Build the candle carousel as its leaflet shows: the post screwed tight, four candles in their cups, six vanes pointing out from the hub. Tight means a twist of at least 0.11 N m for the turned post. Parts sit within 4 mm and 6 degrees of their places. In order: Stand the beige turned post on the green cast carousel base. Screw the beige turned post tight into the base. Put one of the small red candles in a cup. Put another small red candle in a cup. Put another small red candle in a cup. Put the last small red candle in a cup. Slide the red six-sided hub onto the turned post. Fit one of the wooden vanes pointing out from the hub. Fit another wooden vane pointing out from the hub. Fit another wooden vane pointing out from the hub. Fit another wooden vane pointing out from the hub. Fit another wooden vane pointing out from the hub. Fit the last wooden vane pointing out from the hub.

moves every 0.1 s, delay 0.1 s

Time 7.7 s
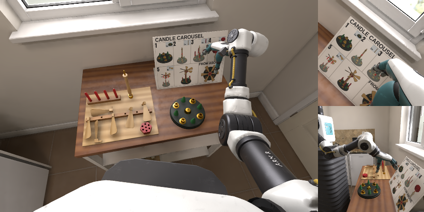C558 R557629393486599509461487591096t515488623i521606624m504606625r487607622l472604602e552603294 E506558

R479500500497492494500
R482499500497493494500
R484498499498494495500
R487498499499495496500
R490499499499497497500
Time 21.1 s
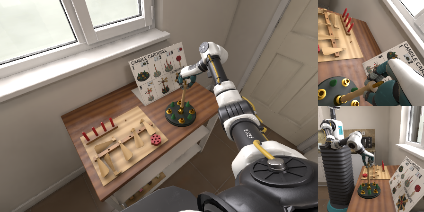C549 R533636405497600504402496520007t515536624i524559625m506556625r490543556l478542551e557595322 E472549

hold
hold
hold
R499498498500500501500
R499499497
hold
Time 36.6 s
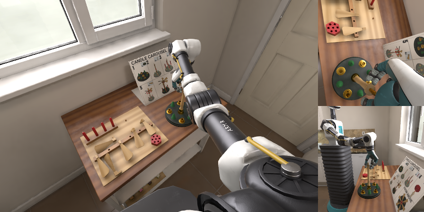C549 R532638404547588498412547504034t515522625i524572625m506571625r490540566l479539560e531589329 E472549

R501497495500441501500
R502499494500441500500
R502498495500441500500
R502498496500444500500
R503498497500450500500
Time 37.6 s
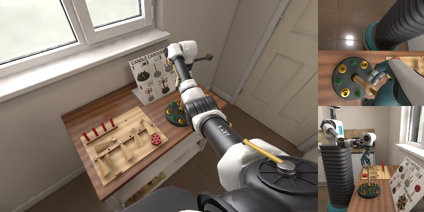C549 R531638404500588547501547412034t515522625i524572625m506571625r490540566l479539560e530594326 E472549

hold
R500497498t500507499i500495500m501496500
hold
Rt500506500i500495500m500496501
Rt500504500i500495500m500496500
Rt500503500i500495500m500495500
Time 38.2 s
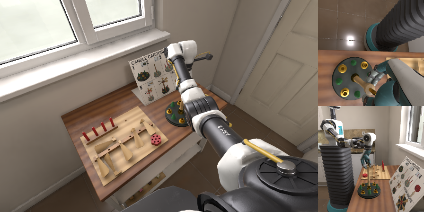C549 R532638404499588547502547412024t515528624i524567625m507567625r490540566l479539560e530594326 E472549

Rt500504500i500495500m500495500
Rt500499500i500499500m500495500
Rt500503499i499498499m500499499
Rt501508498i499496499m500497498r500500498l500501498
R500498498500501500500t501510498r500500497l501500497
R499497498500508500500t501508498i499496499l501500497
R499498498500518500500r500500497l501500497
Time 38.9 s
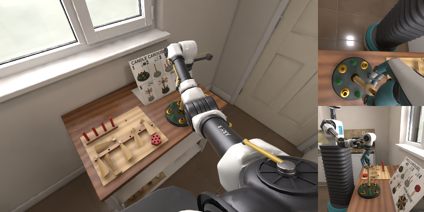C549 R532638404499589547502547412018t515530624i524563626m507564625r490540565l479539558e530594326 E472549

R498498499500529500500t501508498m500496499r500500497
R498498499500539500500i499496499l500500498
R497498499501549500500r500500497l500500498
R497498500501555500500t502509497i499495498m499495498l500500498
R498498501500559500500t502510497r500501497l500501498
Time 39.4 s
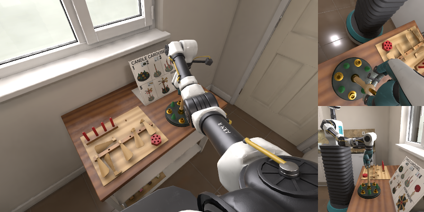C549 R532638404525589539453546425018t514530624i524563626m507564625r490540561l479539554e530591328 E472549

R498498501500559500500t502511497m500494498l500501498
R498497501501560499500r500501498
R499498501501560499500r500501498l500501499
R500498501501559500500l500501499
R501498500501559500500
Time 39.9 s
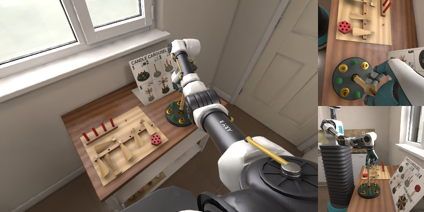C549 R532638404547588497412547504018t514530624i524563625m506564625r490541557l478541552e531589329 E472549

R502498500500559499500r499502499
R502498499500559499500
R502498498500559499500
R503498498500559499500
R502498497500559500500
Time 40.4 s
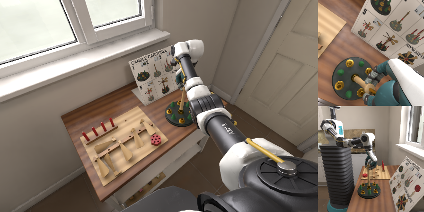C549 R532638403520588458461547580018t514531624i524563625m506564625r490543556l478541551e534593326 E472549

R502498496500559500500
R502498496499559499500
R501498495499559499500
R501498495499560500500
R500498495500559500500
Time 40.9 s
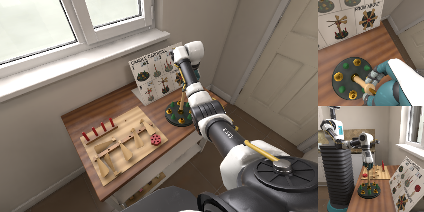C549 R531638403473589462551546573018t515531624i524564625m506564625r490543556l478541551e535598324 E472549

R500498495499559500500
R499498494499559500500
R499498495500558500500
R498498495500558500500
R498498495500554500500
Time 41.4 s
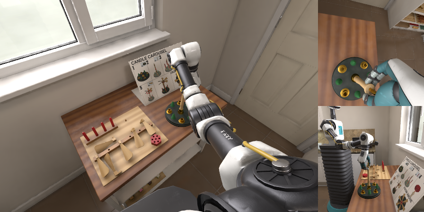C549 R531638404454589505588546492018t515531624i524564625m506564625r490543556l478541551e534599323 E472549

R497498496500547501500
R497498496500536501500
R498498497500524501500
R499498498500513500500
R499498498
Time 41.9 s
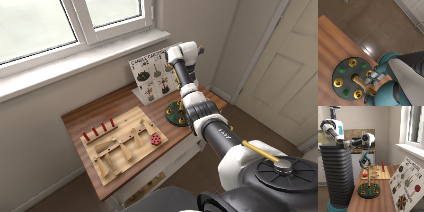C549 R531638404469589535559546434018t515531624i524563625m507564625r490543556l478541551e531597324 E472549

hold
hold
Rt501505499i500497500m500497499
R500497498t499500500i500500501m500500501
Rt500498500i500502500m500502500
R500497499500499501500t500496500i500504500m500505500
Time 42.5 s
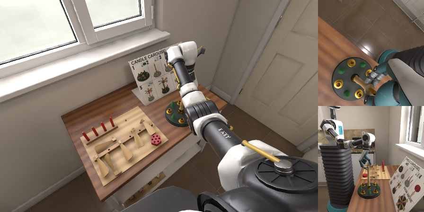C549 R531638404471589536556546432020t515530624i524564626m507564626r490543556l478541551e531597324 E472549

R500498499500492501500t500493500i500507499m500507499r500499502l500499502
R501499499500483500500i500507500r501497503l501497503
R501500500500471500500i500503500r500499505l501498505
R501499501500460500500r500499503
R500498501501451500500r500500502
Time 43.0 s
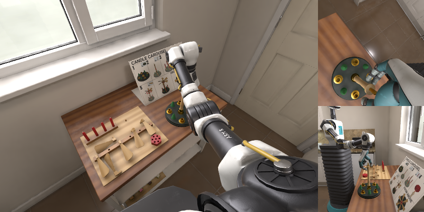C549 R531638404461588525574547452034t515523624i524572626m507572625r490541560l479539555e532597324 E472549

R500498502501445500500r500500502l500500502
R500498502500442500500r500500502
R499498502500440500500r500500502l500500502
R498498502501441500500r500500502
R497498501501441500500r500500502l501500502
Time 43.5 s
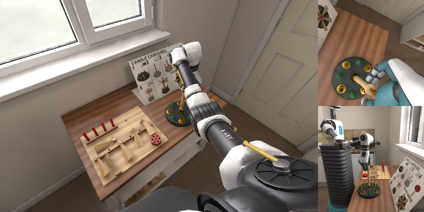C549 R531638404457588480580547538034t515522624i524571626m507572625r490541563l478539558e535598324 E472549

R497498500501442500500r500500502
R496497500500441500500
R496498499500441500500r500499501
R496498499501441500500
R496498498501442500500
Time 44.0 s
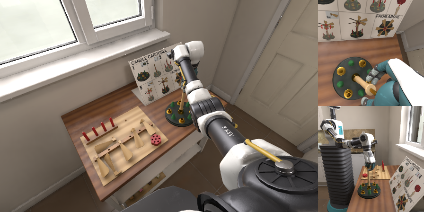C549 R531638404496588453506547588034t515522624i524571626m507572625r490540566l479539559e535595326 E472549

R497497497501441500500
R497497496500441500500
R497498495500441500500
R497498495500441500500
R498498495500441500500
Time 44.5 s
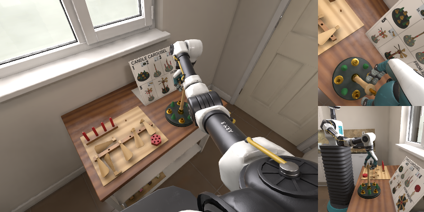C549 R532638404539588474426547548034t515522624i524571626m507572625r490540566l479539559e532590328 E472549

R500498495500442500500
R501497495500441501500
R501498495500441501500
R501498495500440500500
R502498495500441500500
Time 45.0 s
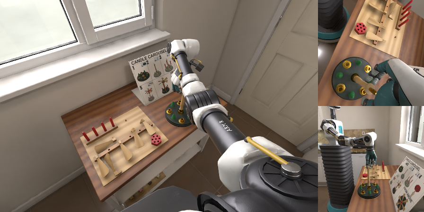C549 R532638404541589522422546459034t515522624i524571626m507572625r490540566l479539559e530589329 E472549

R502498495500442500500
R502498496500447500500
R502499497500453500500
R502498499500464500500
R501498499500476500500
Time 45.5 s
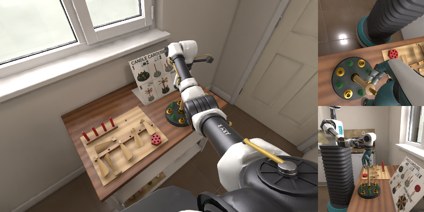C549 R532638404506588546487547413034t515522624i524571626m507572625r490540566l479539559e530593327 E472549

R500498498500487499500
hold
hold
hold
Rt500505500i500494500m500496500
R499497498
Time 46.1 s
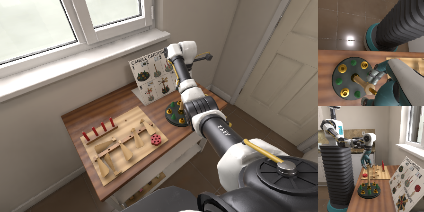C549 R531638404499589547502547412034t515523624i524571626m507572625r490540566l479539559e530594326 E472549

Rt500505500i500494500m500495500
R499498498t500505500i500494500m500495500
Rt500504500i500496500m500495500
Rt500504500i499499499m500495500
R500498499t500499500i499500499m500495500
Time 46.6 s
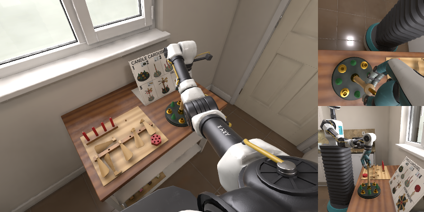C549 R531638404499589547502547412019t515529625i524564626m507563625r490540566l479539559e530594326 E472549

Rt500502499i499496499m499500500
Rt501506498i500493499m500498499r500500499l500500499
R500498499500501500500t501510497i499492498m500497498r500500497l500500497
R499498499500508500500t501509498i499493498
R499498499500518500500r500500497l501500497
R498498499501530500500r500500497l501501497
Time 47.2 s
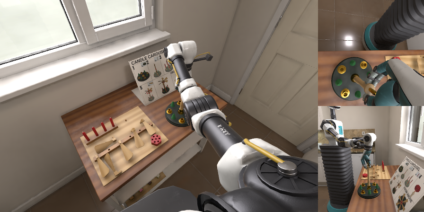C549 R531638404503589546495546411018t514531624i524563626m506563625r490540563l479539557e529593327 E472549

R497498499501540500500t502509498m500495499
R497498500501550500500r500500497l500500498
R497498501500557500500m500495498r500501497l500500498
R498498501500560500500t502510497l500500498
R498498501501559500500t502511497i499493498r500501498l500501498
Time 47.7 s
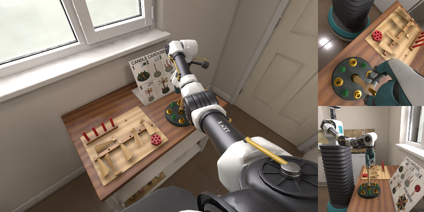C549 R532638405536589529431546444017t514530624i524563626m507563625r490540559l479540553e529590329 E472549

R499498501501560500500
R500498500500560500500t503511497r499501499l500501499
R500498500500560500500i498493498l500501499
R501498500500559499500
R501498499500560499500r500501499
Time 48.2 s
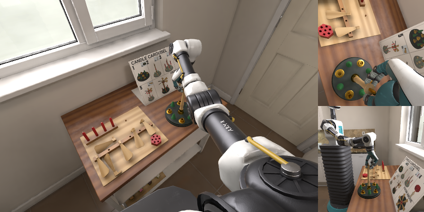C549 R532638404543589482418547533017t514531624i524563625m507563625r490541557l478541551e531589329 E472549

R501498499500561499500
R501498498500560499500
R501498497500559499500
R501498497500560500500
R501498496500560500500
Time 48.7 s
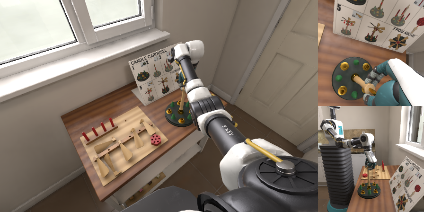C549 R532638403504588453491547588017t513531624i524563626m506563625r490542556l478541551e534594326 E472549

R501498496500560499500
R500498495499560499500
R500498495499560500500t505511497m499494498r500501500l500501500
R500499495500559500500
R499499495500554500500
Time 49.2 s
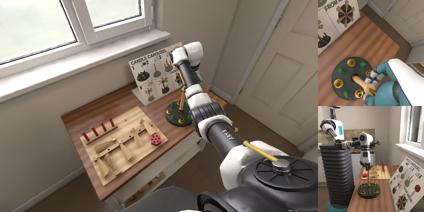C549 R531639404461589475574546549017t514531624i524563626m506563625r490543556l478542551e535598323 E472549

R498498496499547500500
R498498497499536500500
R498498498499525500500
R498498498500513501500
hold
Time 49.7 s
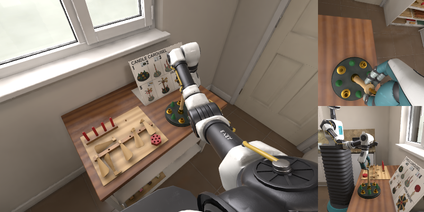C549 R531639404454589504588546492016t513531624i524563626m505562625r490543556l478542551e533599324 E472549

hold
hold
R498498499499507500500t506518494i498488496m500492496l501499501
R498498498500515500500t507528489i497483494m500487494
R498498497500525500500t508529488
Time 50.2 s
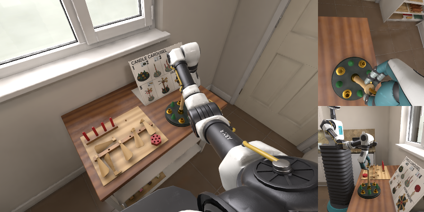C549 R531639404454589508587546485015t513532624i524562625m505562624r490543556l478542551e533598324 E472549

R498498497500532500500t508529488m500487494
R497497497500536501500t509529488l500501499
R497497497500535501500t510529488m500486494
R498497498500529501500
R498497498500522501500
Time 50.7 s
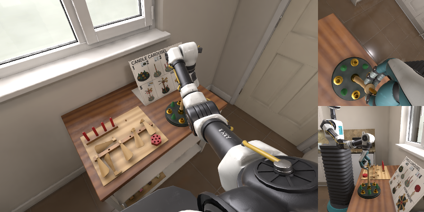C549 R531639404466589531566546440014t510533623i525561625m505562624r490543556l478542551e532597324 E472549

R498497498500512501500t513528489i496483494
hold
Rt515527489i495482493
hold
Rt515526489i494480492
Rt508514496i497490497m500494498
R501496499t500501500i501500500m500500501
Rt500498500i501502500m500502500
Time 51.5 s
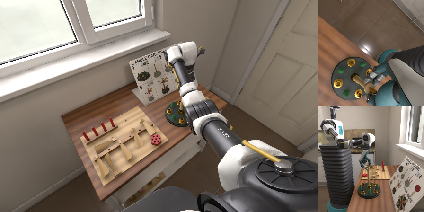C549 R531639404471589536556546431012t510535623i526563626m506560624r490543556l478542551e531597325 E472549

Rt501496500i500504500m500504500
R500497499501497500500t503490500i500510499m500510499r500499502l500499501
R500499499501489500500t505489500i498509499m501511500r500500504l501497503
R500500499500479500500t504492501i498505500m501510501r500498506l500498504
R501500500500469500500t503497501i498500500m501502501r500499503l501498506
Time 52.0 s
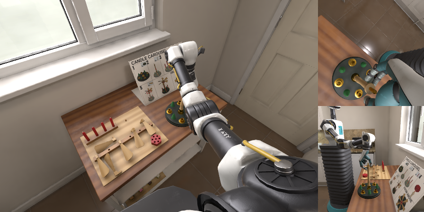C549 R531638404468588534560547436031t512525623i526572625m506570624r490542558l478541552e531597324 E472549

R501499500500460500500m500498501r500500502
R500498500500453500500i499499500m500497500r500500502l501500504
R499497501500448500500i499499500l500500502
R499498501500447500500r500500502
R499499501500446500500r500500502l500500501
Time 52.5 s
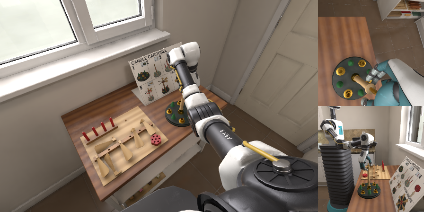C549 R531638404453588504588547492035t514522624i524572626m506572625r490541563l479539559e533598324 E472549

R498499501500447500500
R498498501501447500500r500499501
R497497501501447500500r500499501
R497497500501450500500
R497498500500455500500
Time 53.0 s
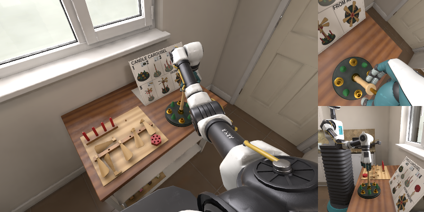C549 R531639404470588464557547568035t515522624i524571625m506572625r490541565l479539560e535597324 E472549

R498498499500463500500
R498498499501473500500
R499498498501483500500
R499498498500492500500
hold
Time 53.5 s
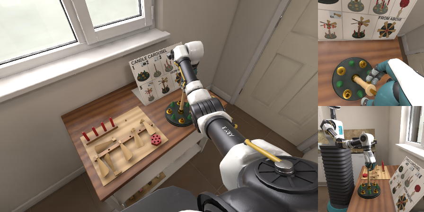C549 R531639404495588454509547588035t515522624i524571625m506572625r490540566l479539560e535595325 E472549

hold
hold
Rt500505500i500495500m500495500
R499498499
Rt500505500i500495500m500495500
Rt500504500i500494500m500495500
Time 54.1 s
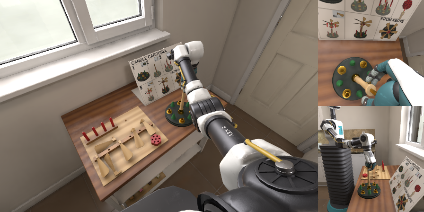C549 R531639404496588453507547588028t515525624i524568626m506568625r490540566l479539560e534595326 E472549

Rt500504500i500495500m500495500
Rt500504500i500494500m500495500
Rt500499500i500494500m500500499
Ri500494500
Rt501508498i499497499m500495498
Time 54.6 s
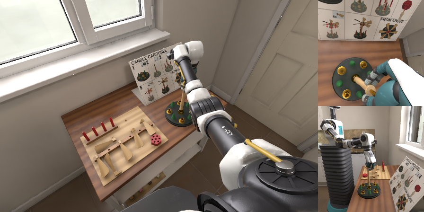C549 R531638404496588453507547588019t515528625i524560626m506564626r490540566l479539560e534594326 E472549

R499498497500501500500t502518495i498493497m499491497r500500498l500500498
R500498497500505500500t502521494i498491496m499489497r500500497l501500497
R500498497500510500500t502523492i498490495m499487495
R501498497500517500500t503525491i498489495m500485494r500500497l501501497
R502498497500523500500t504528489i498489495m500483493r500500497
